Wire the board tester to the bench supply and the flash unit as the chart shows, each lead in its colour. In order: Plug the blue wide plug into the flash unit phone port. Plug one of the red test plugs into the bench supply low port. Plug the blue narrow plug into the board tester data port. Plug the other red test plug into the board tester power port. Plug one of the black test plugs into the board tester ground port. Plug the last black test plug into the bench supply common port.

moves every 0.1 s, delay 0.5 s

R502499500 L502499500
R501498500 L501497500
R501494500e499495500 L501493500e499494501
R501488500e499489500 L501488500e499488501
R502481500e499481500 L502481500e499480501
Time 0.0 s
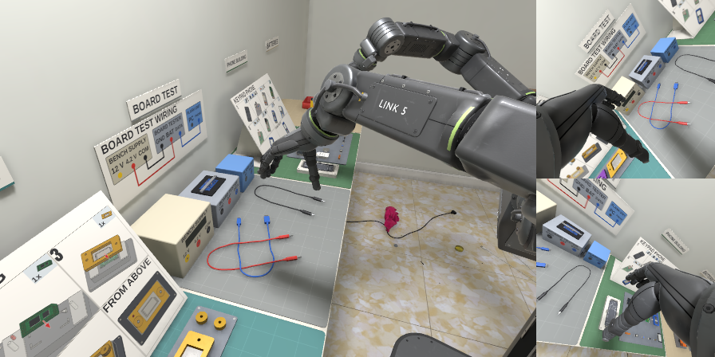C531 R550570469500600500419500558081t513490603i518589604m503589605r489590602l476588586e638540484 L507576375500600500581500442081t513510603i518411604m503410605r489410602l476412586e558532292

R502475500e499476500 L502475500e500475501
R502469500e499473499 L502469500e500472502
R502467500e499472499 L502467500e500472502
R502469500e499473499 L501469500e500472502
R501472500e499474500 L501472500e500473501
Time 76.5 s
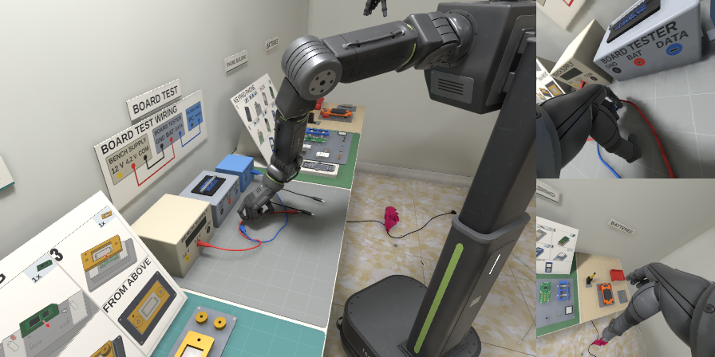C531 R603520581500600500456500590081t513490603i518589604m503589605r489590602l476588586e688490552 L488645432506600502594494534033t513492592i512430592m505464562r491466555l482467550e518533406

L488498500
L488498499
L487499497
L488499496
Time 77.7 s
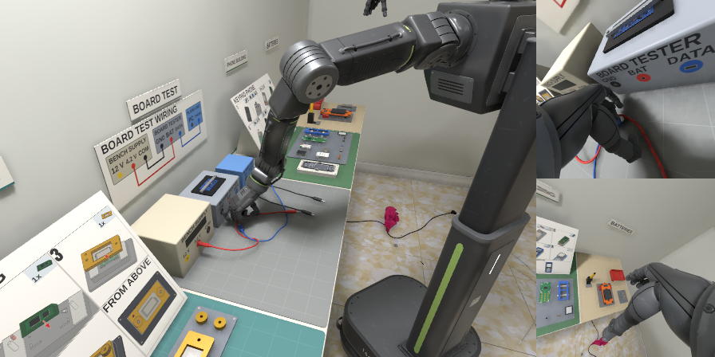C531 R603520581500600500456500590081t513490603i518589604m503589605r489590602l476588586e688490552 L477646432506600502594494533033t513492592i512430592m505464562r491466555l482467550e518536408

L504499486
L506499488
L508499489t500497499i500502499
L507498493500500501500t500498500i500501500
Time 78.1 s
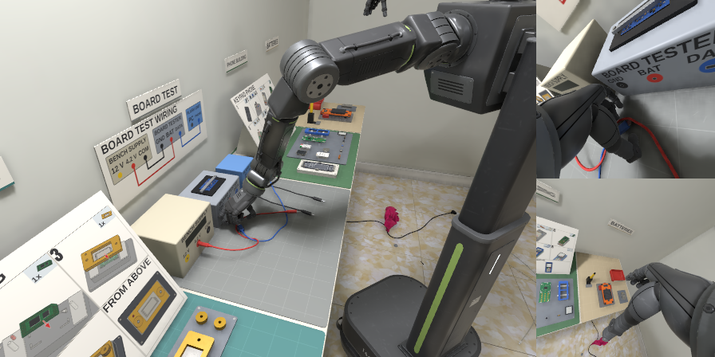C531 R603520581500600500456500590081t513490603i518589604m503589605r489590602l476588586e688490552 L475647428506600502594494533033t513492592i512430592m505464562r491466555l482467550e518535408

Lt500495499i501505499m500500499r500500499l500500499
L503497498500500502500t500497499m500500501r501500500l500500501
L504497499499500502500t501492499i501509500
L505498498499500503500t501492500i501506500m500500501l500500501
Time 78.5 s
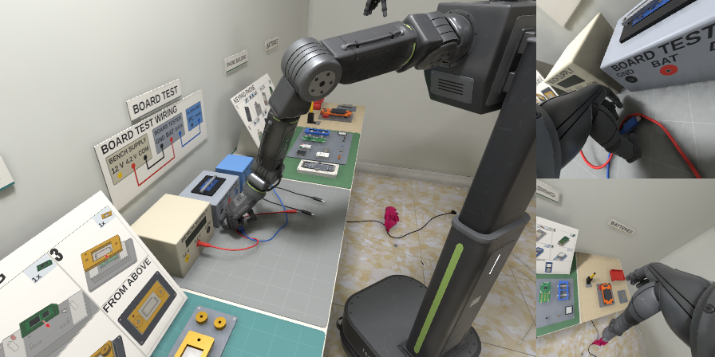C531 R603520581500600500456500590081t513490603i518589604m503589605r489590602l476588586e688490552 L476646423506600502594494533032t513492592i512430592m505464562r491466555l482467550e518534406

L505499498499500503500t500496499i500503499m500500499r500500499l500500499
L505499498t500503500i500502500m500500499r499500500l500500499
L505500499499500502500t500501500i500504500
Lt500499500m500500501
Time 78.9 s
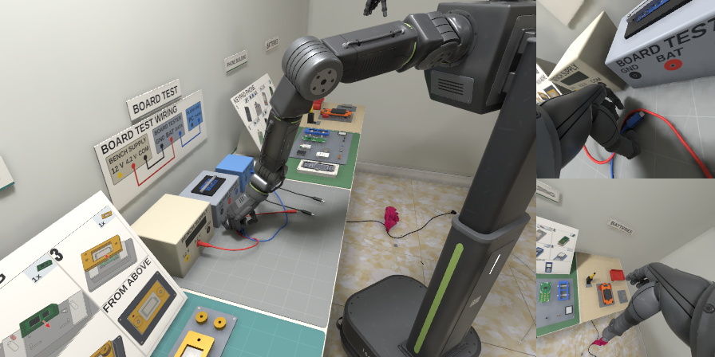C531 R603520581500600500456500590081t513490603i518589604m503589605r489590602l476588586e688491552 L477646422504600502594495533026t513487591i513435591m505464562r492466555l482467550e519533405

Lt500497500l500500501
Lt501495500i500501500
Lt500497499i500503499m500500499l501500500
Lt501493498i502508497m500500498r500500498l500500498
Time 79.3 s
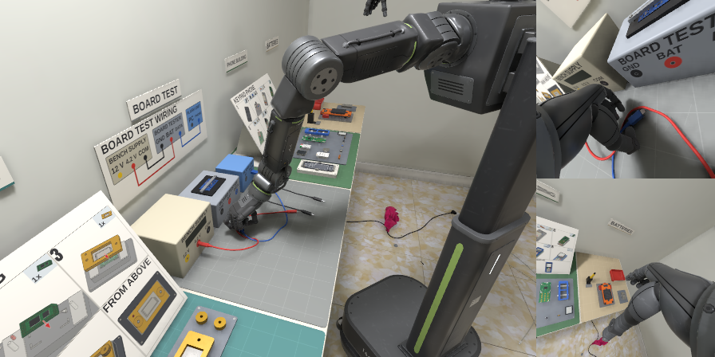C531 R603520581500600500456500590081t513490603i518589604m503589605r489590602l476588586e688490552 L478646421501600501594498533019t513483590i514440591m505464562r492466555l482467550e519533405

Lt500499500i500501500m499500500r501500500l500500499
Lt500497499i500502499m500500499r500500499
Lt500501501i499495502m500500501r500500501l500500501
Lt500501501
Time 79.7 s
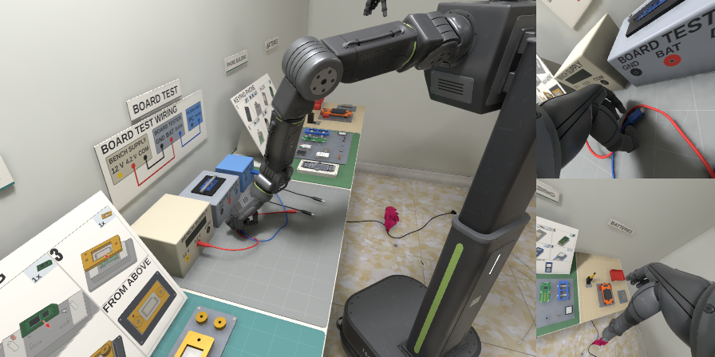C531 R603520581500600500456500590081t513490603i518589604m503589605r489590602l476588586e688490552 L479646421501600500594500534014t514480591i514443591m505464563r491466555l482467550e519533405

hold
hold
hold
L501500500500498500500
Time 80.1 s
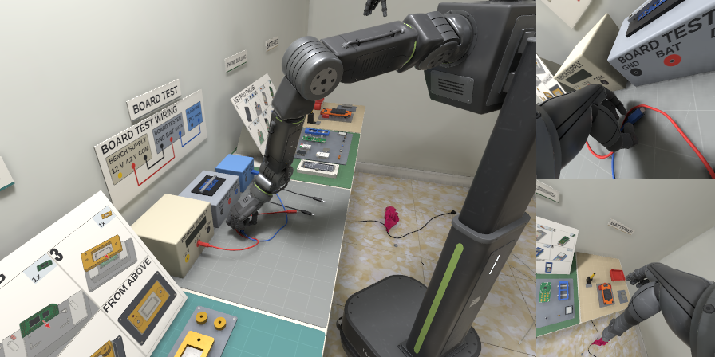C531 R603520581500600500456500590081t513490603i518589604m503589605r489590602l476588586e688490552 L479646421501600500594500534008t514476590i515447590m505464561r492466554l482467549e519533405

L500501501500496500500
L499502502500495500500
L499502502500495501500
L500503502
L501503501
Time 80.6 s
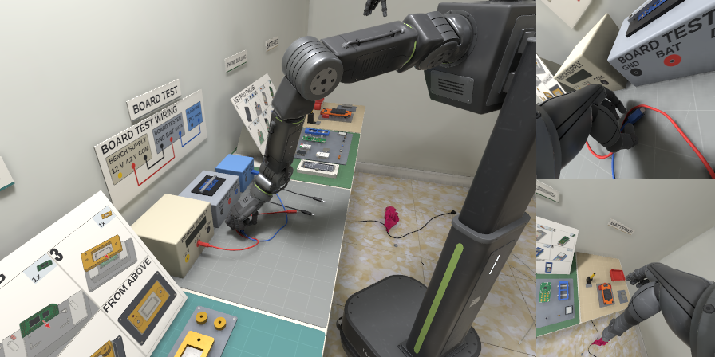C531 R603520581500600500456500590081t513490603i518589604m503589605r489590602l476588586e688490552 L478646421501600500594500534011t514477591i514443592m505464562r492466555l482467550e519533405

L502503500
L501503499
L502503500
L502503500
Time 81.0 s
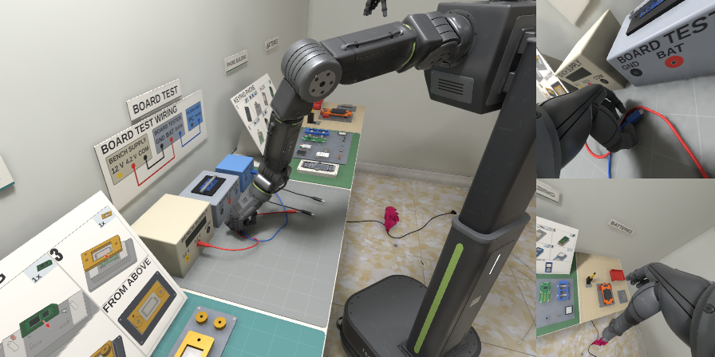C531 R603520581500600500456500590081t513490603i518589604m503589605r489590602l476588586e688490552 L478647422500600500592500539011t514477591i514443592m505464562r492466555l482467550e518534406

hold
L502501500
hold
L502500500
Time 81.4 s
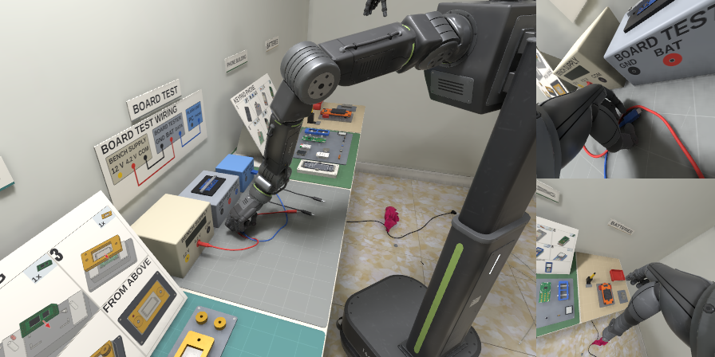C531 R603520581500600500456500590081t513490603i518589604m503589605r489590602l476588586e688490552 L478648422500600500592500539011t514477591i514443592m505464562r492466555l482467550e518536407

L502500500
L502501500
L502501500
Li500501500
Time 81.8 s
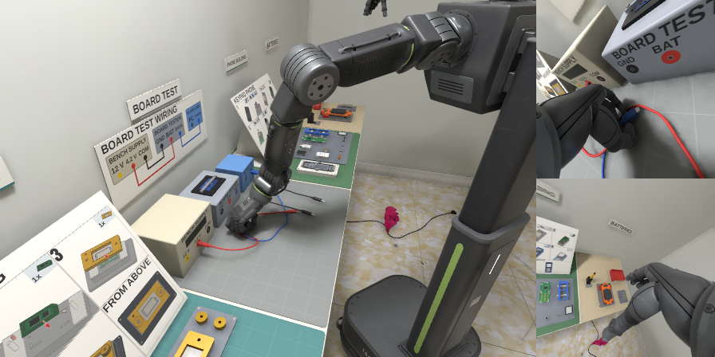C531 R603520581500600500456500590081t513490603i518589604m503589605r489590602l476588586e688490552 L478649422500600500592500539011t514477591i514443592m505464562r492466555l482467550e518537408

L501499500
L502499500
hold
hold
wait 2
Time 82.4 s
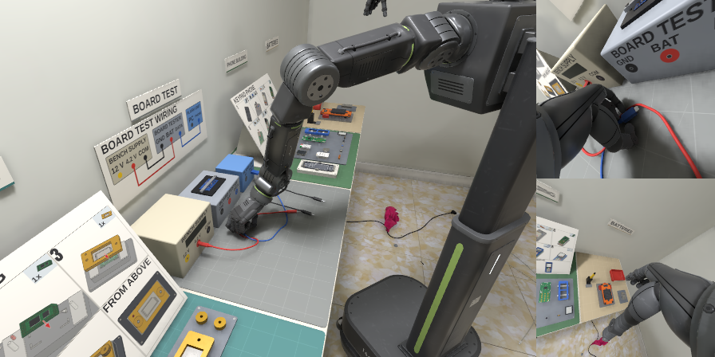C531 R603520581500600500456500590081t513490603i518589604m503589605r489590602l476588586e688490552 L478650422500600500592500539012t514477591i514443591m505464562r492466555l482467550e518537408

hold
L502499500
hold
L503499500
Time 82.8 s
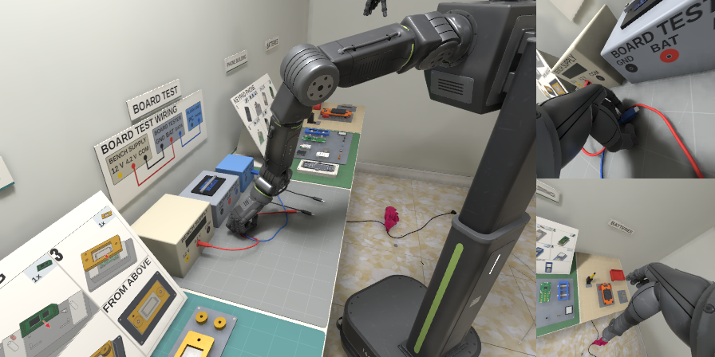C531 R603520581500600500456500590081t513490603i518589604m503589605r489590602l476588586e688490552 L478649422500600500592500539011t514477591i514443592m505464562r492466555l482467550e518537408

L504499500
L504499500
L504499501i499501500
L504500501
L504500501
L503501501
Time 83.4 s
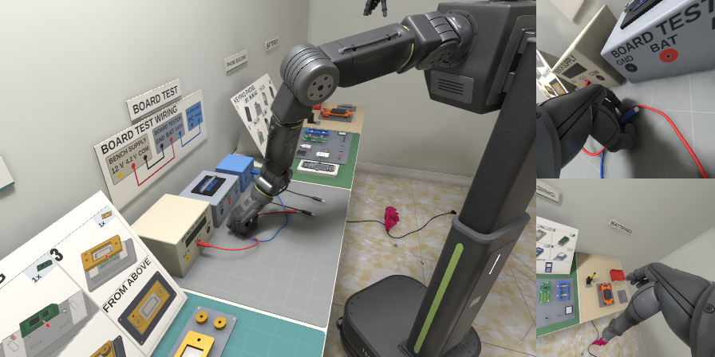C531 R603520581500600500456500590081t513490603i518589604m503589605r489590602l476588586e688490552 L479649423500600500592500539011t514477591i514444592m505464562r492466555l482467550e518537408

L503501500
L502501500
L502499500
hold
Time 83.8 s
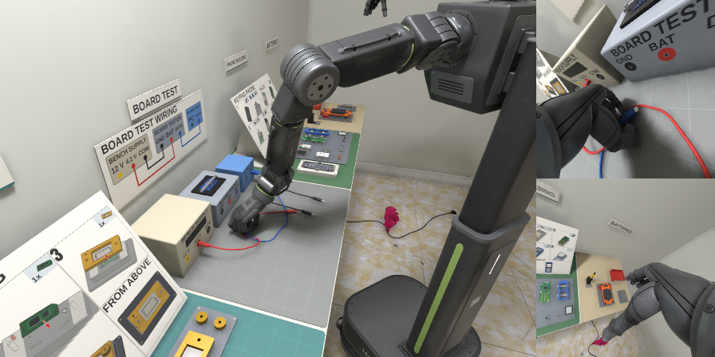C531 R603520581500600500456500590081t513490603i518589604m503589605r489590602l476588586e688490552 L480649423500600500592500539011t514477591i514444592m505464562r492466555l482467550e518537408

hold
hold
hold
hold
hold
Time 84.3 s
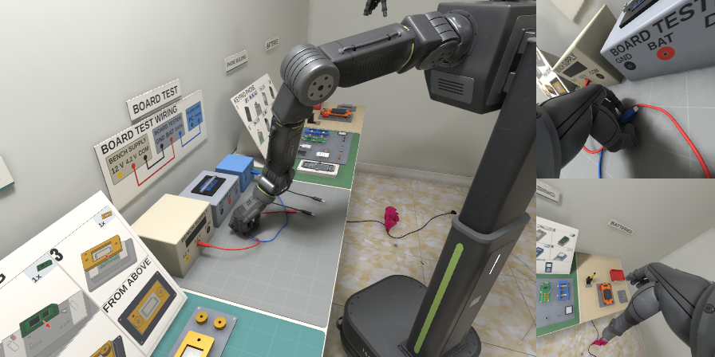C531 R603520581500600500456500590081t513490603i518589604m503589605r489590602l476588586e688490552 L480650423500600500592500539011t514477591i514444592m505464562r492466555l482467550e518537408

hold
L502500500i500501499
hold
L503501501
L503500501
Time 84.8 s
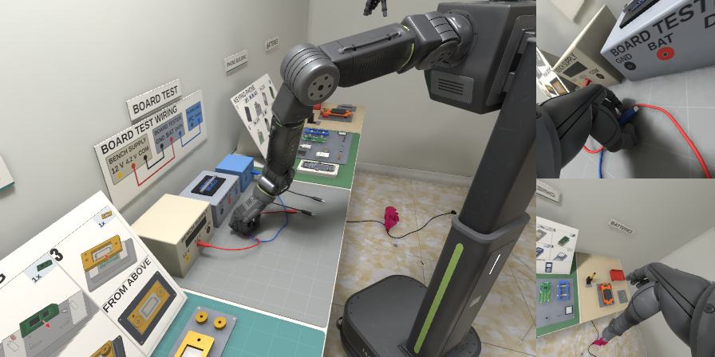C531 R603520581500600500456500590081t513490603i518589604m503589605r489590602l476588586e688490552 L480649423500600500592500539011t514477591i514444592m505464562r492466555l482467550e518537408

hold
L503500500
L503500500i499500501
L504500501
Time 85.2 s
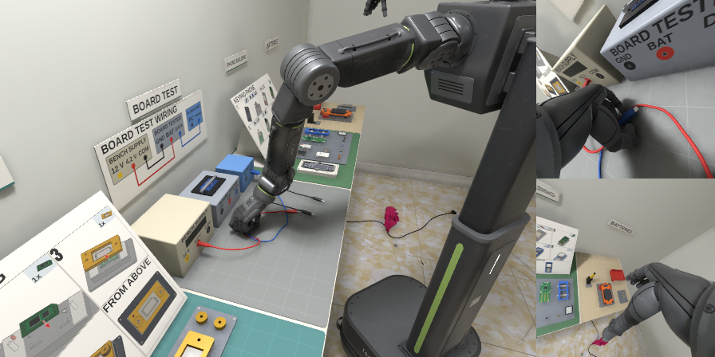C531 R603520581500600500456500590081t513490603i518589604m503589605r489590602l476588586e688490552 L480650423500600500592500539011t514477591i514444591m505464562r492466555l482467550e518537408

hold
L504501501
hold
L504501500i500502500
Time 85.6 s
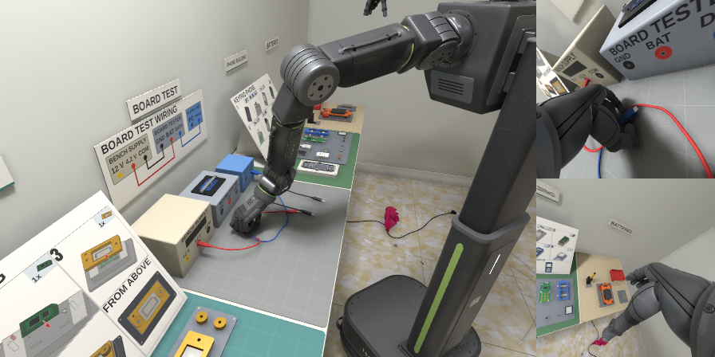C531 R603520581500600500456500590081t513490603i518589604m503589605r489590602l476588586e688490552 L481650423500600500592500539011t514477591i514444591m505464562r492466555l482467550e518537408

L504500501
hold
L503501501
Li500503501
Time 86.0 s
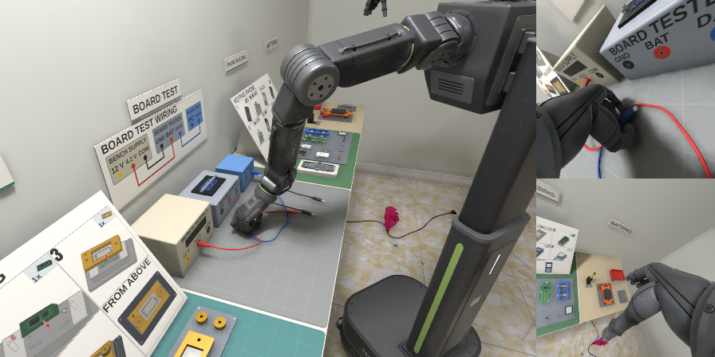C531 R603520581500600500456500590081t513490603i518589604m503589605r489590602l476588586e688490552 L482650424500600500592500539012t514477591i514443592m505464562r492466555l482467550e518537408

L502500500
hold
Li500503500
hold
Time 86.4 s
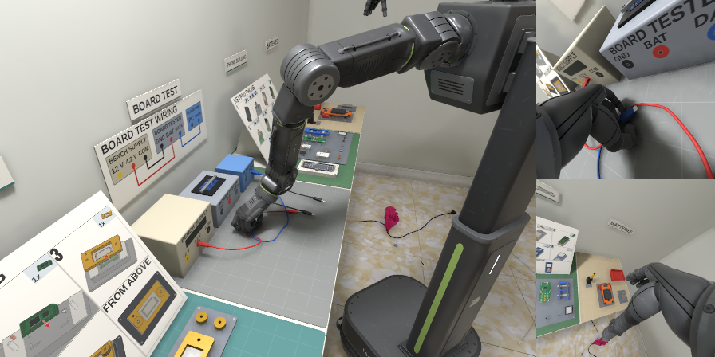C531 R603520581500600500456500590081t513490603i518589604m503589605r489590602l476588586e688491552 L482650424500600500592500539012t514477591i514443591m505464562r492466555l482467550e518537408

Li500502499
hold
L502501500
hold
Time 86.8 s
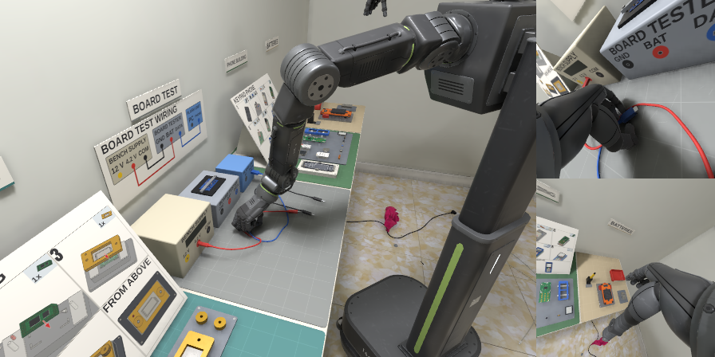C531 R603520581500600500456500590081t513490603i518589604m503589605r489590602l476588586e688490552 L482649424499600500592501539011t514477591i514444592m505464562r492466555l482467550e518537408

Lt500502500i499499500
hold
L500500499i499498500
L499500498t500502500i499497501
L498500498i499496501
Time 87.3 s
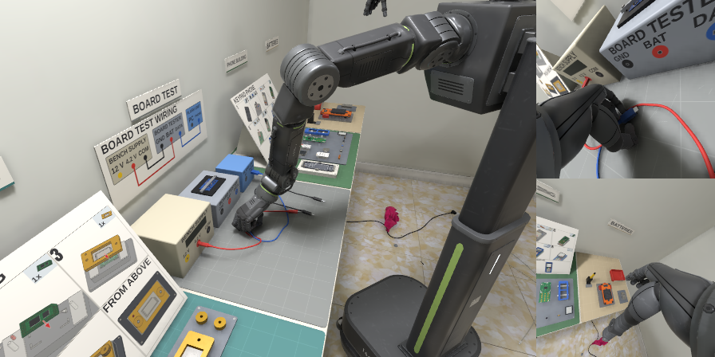C531 R603520581500600500456500590081t513490603i518589604m503589605r489590602l476588586e688490552 L482650424500600500592500539011t514477591i514445591m505464562r492466555l482467550e518537408

L498500498t500503500i499494501
L498500498t500501500
L498500498t499503500i498492501
L498499498t500502500
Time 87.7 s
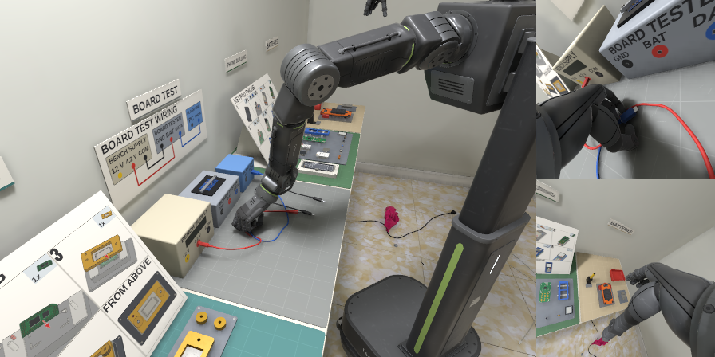C531 R603520581500600500456500590081t513490603i518589604m503589605r489590602l476588586e688490552 L482650424500600500592500539013t514479591i514444591m505464562r492466555l482467550e518537408

L497500498t499504500i498492501
L497500498i498493501
L498500498t500503500i499493501
L498500498t500503500i498493501
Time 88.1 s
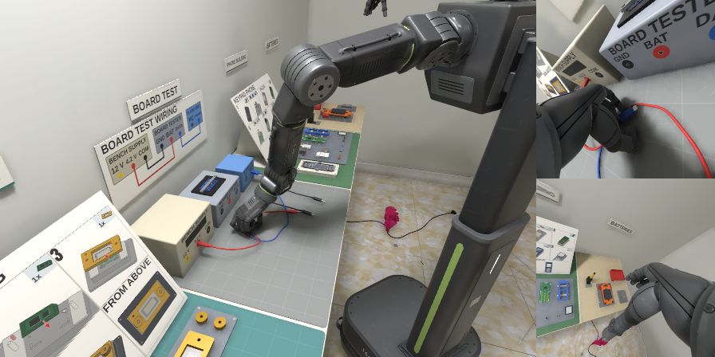C531 R603520581500600500456500590081t513490603i518589604m503589605r489590602l476588586e688490552 L482650424500600500592500539017t514481591i514441591m505464562r492466555l482467550e518537408

L498500498i498493501
L498500497t499503500i499493500
L498500497
L498500497t500502500
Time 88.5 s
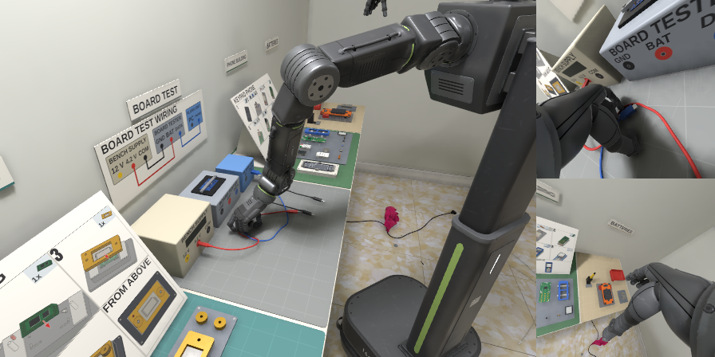C531 R603520581500600500456500590081t513490603i518589604m503589605r489590602l476588586e688490552 L480650423500600500592500539023t513485591i513434591m505464562r492466555l482467550e518537408

Li499499501
Li499500501
Li499501501
hold
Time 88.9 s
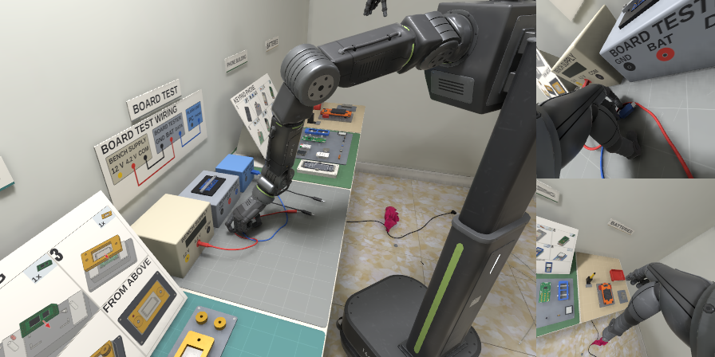C531 R603520581500600500456500590081t513490603i518589604m503589605r489590602l476588586e688490552 L480650423500600500592500539029t513488591i513429591m505464562r492466555l482467550e518537408

Li500502501
L501500500i500502501
L501498500i500503501
L502496500
L502493500t500499500i500501500
L502490500t500495499i501504499m500500499
L503489500t500498500i500500499m500499500
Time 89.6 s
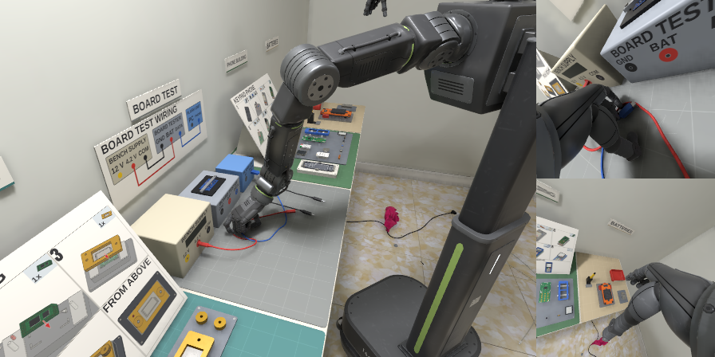C531 R603520581500600500456500590081t513490603i518589604m503589605r489590602l476588586e688490552 L479650423500600500592501539031t513489591i512429592m505464562r492466555l482467550e518537408

L505491501t501495500i501503500m500500501
L507494502t501492500i501508500m500500501
L507497503t501494500i501505500
L507498502t500498499i500504498m500500499r500500499l500500499
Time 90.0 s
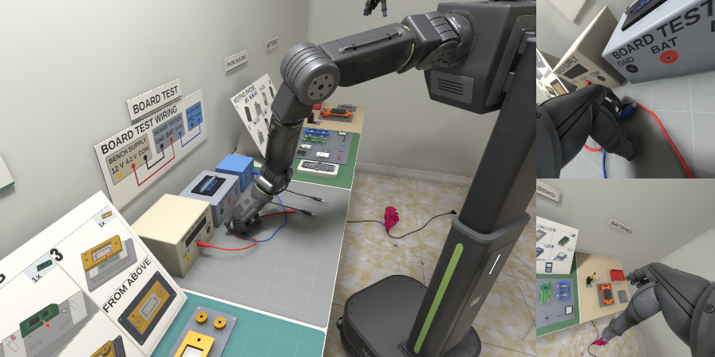C531 R603520581500600500456500590081t513490603i518589604m503589605r489590602l476588586e688490552 L479648423500600500592500539029t513489591i513431592m505464562r492466555l482467550e518536408

L506498502t500502500i500503500r500500501l501500500
Lt500502500i500505500
Lt500499500r500500501l500500501
Lt500496500m500500501
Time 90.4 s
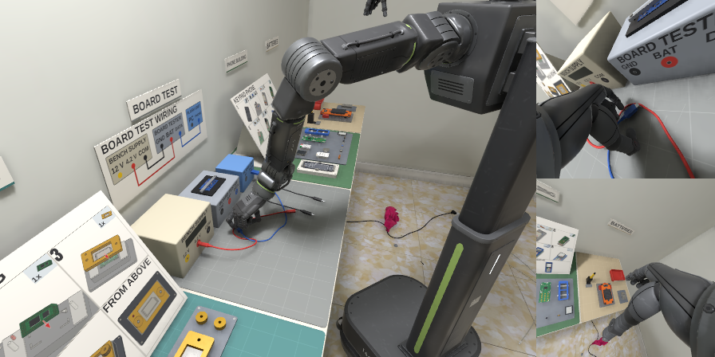C531 R603520581500600500456500590081t513490603i518589604m503589605r489590602l476588586e688490552 L480646423500600500592500539019t514482591i514437592m505463563r492466555l482467550e518534406

Li500500501
Lt500496499i501505499m500500499r500500499l500500499
Lt500501500i500501500m500499500l501500500
Lt500499500i500502499m500500499
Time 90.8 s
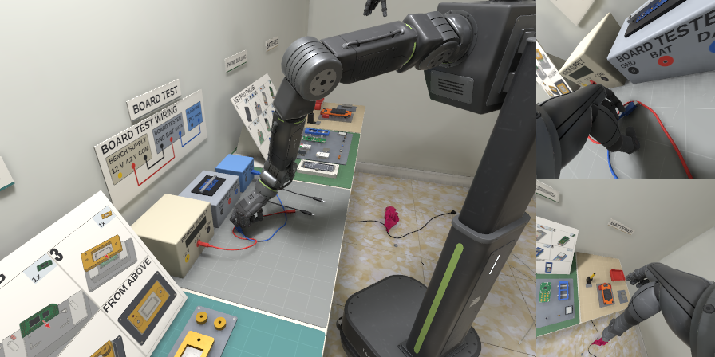C531 R603520581500600500456500590081t513490603i518589604m503589605r489590602l476588586e688490552 L482645424500600500592500539017t514482590i514442591m505463562r492466556l482467550e519534406

Li499498501m500500501
hold
Li500499500
hold
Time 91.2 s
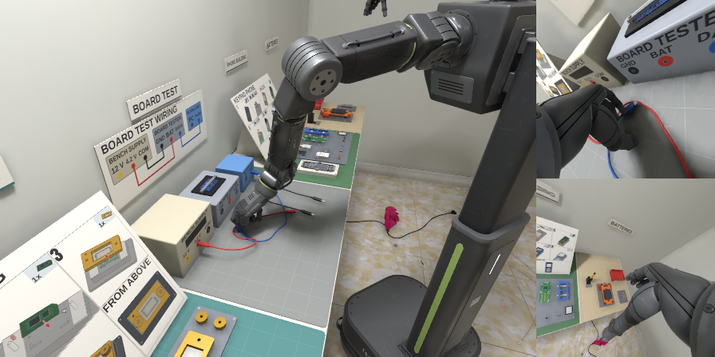C531 R603520581500600500456500590081t513490603i518589604m503589605r489590602l476588586e688490552 L482645424500600500592500539011t514478590i515445591m505463562r492466555l482467550e519534406

hold
L501500499
L499500498500499500500
L497501497
L495501497500498500500
L495501497
L494500497500498500500
L495500496
L495500496501498500500
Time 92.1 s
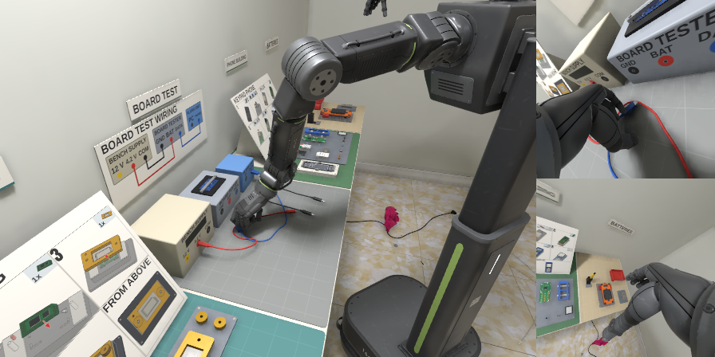C531 R603520581500600500456500590081t513490603i518589604m503589605r489590602l476588586e688490552 L482646424500600500592500540011t514477590i514444591m505463563r492466555l483467550e519534406

L495500496
L495501497500498500500
L497502498
L499503499
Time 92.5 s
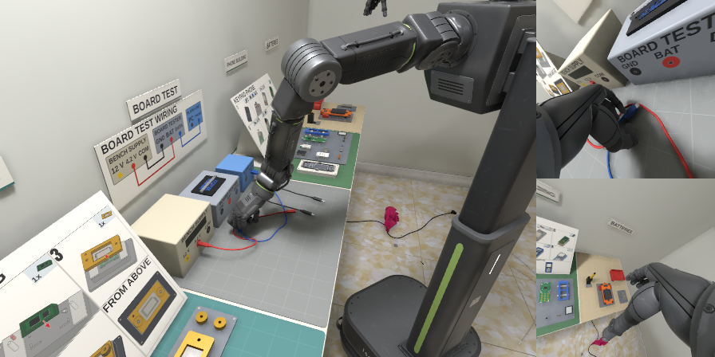C531 R603520581500600500456500590081t513490603i518589604m503589605r489590602l476588586e688490552 L479646423500600500591500541011t514477590i514444591m505463563r492466555l483467550e518534406

L501504499
L501504499
L501504499
L501503500
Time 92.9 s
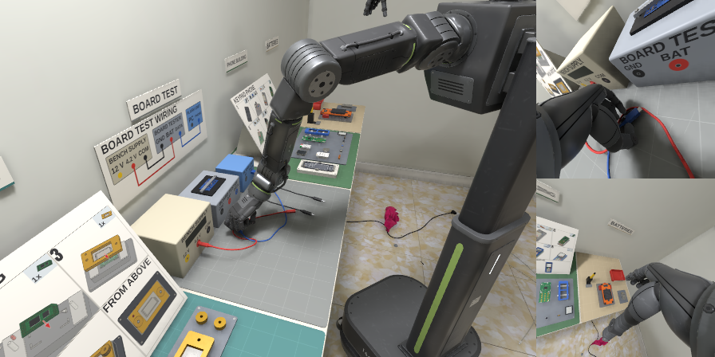C531 R603520581500600500456500590081t513490603i518589604m503589605r489590602l476588586e688490552 L477647422500600501590499543011t514477590i514444591m505463563r492466555l483467550e518535407

L502502500
L502501500
hold
L502500500
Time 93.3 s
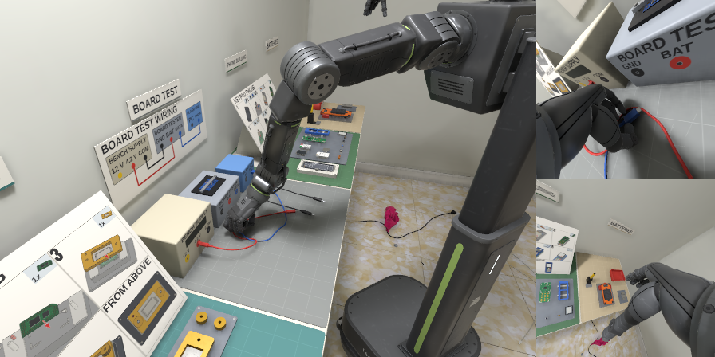C531 R603520581500600500456500590081t513490603i518589604m503589605r489590602l476588586e688490552 L477648421501600500590499544011t514477590i514444591m505463563r492466555l483467550e518536408

L502500500
hold
L501500500
L501501499
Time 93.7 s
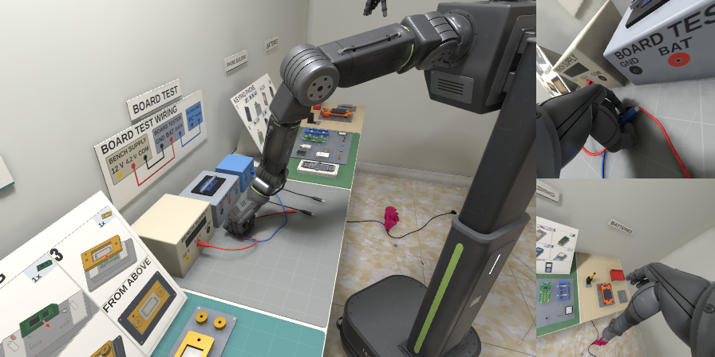C531 R603520581500600500456500590081t513490603i518589604m503589605r489590602l476588586e688490552 L477649421500600500590500544011t514477590i514444591m505463563r492466555l483467550e518537408

hold
hold
L502500500
hold
L501501500i499500501
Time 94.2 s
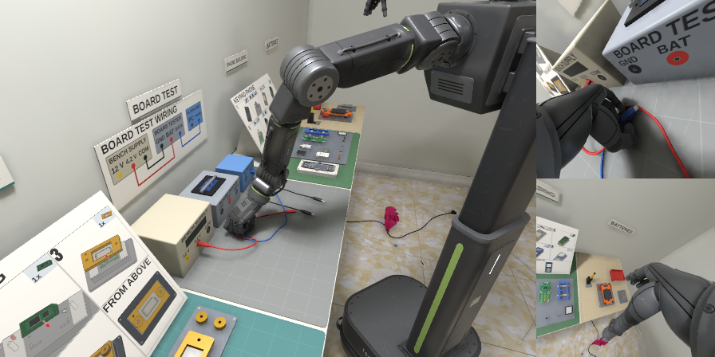C531 R603520581500600500456500590081t513490603i518589604m503589605r489590602l476588586e688490552 L477650422500600500590500544011t514477590i514444591m505463563r492466555l483467550e518537408

L501501500
L501499500i500500501
hold
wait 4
Li500501500
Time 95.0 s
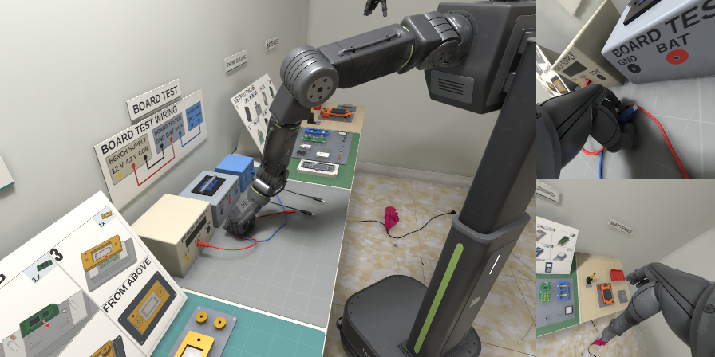C531 R603520581500600500456500590081t513490603i518589604m503589605r489590602l476588586e688490552 L477650422500600500590500544011t514477590i514444592m505463563r492466555l483467550e518538409

Lt501495500i501505500
hold
Li501505500
Li500505500
Lt500499500i500505500
Lt500501500i500501499
Lt500500499i501503498m500500499
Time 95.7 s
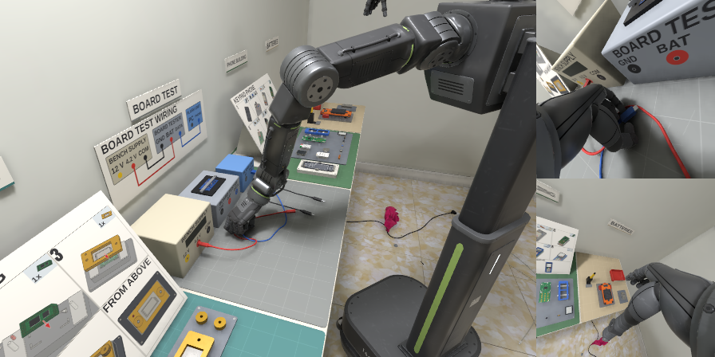C531 R603520581500600500456500590081t513490603i518589604m503589605r489590602l476588586e688490552 L477650422500600500590500544008t514475590i515445592m505463563r492466555l483467550e518538409

Lt500496498i501506497m500500497r500500498l500500498
Lt500495497i501507497
Lt500495498m500500497r500500497
Li501506498m500500497l501500498
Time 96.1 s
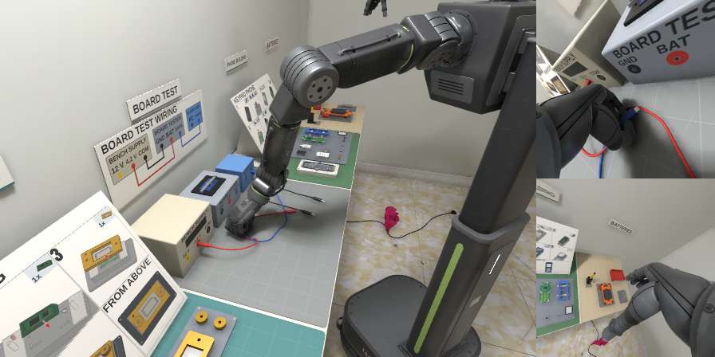C531 R603520581500600500456500590081t513490603i518589604m503589605r489590602l476588586e688490552 L477650422500600500590500544004t515473591i515449592m505463563r492466555l483467550e518538409

Lr500500498
Lm500500497r500500498l500500498
Lt501495498r500500498l500500498
L501498500t501493497i502508496m500500497r500500498
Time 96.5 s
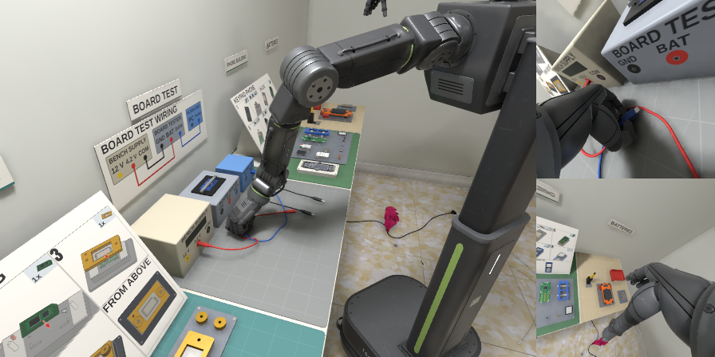C531 R603520581500600500456500590081t513490603i518589604m503589605r489590602l476588586e688490552 L477650422500600500590500544003t515473590i515451591m505463560r492466553l482467548e518538409

L501496499t501491496i502510495r500500498l500500498
L501493499t501490496m500500498r500499498
L501490499i501510494m500499498l500499498
L502488499r500499499
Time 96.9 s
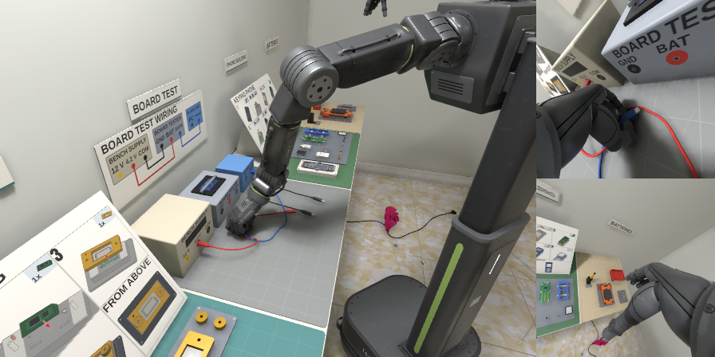C531 R603520581500600500456500590081t513490603i518589604m503589605r489590602l476588586e688490552 L477650422500600500590500544003t514473590i515451592m505463556r492466551l482467546e518538409

L502487500r500499499
L502487500
L501490502
L502492504
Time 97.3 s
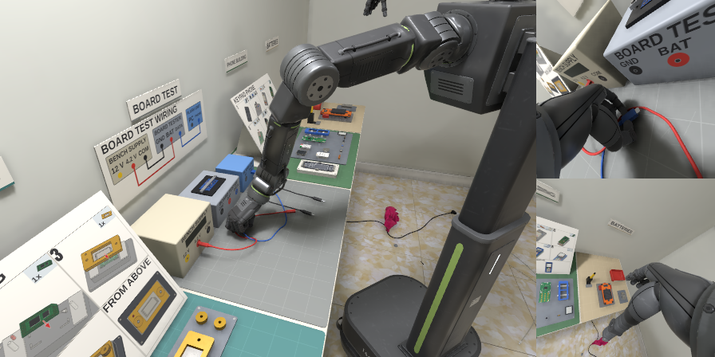C531 R603520581500600500456500590081t513490603i518589604m503589605r489590602l476588586e688490552 L477649422500600500590500544003t515473590i516451592m505463554r492466549l482467544e518537408

L502493507
L503493509
L503493511
L504493513500499500500
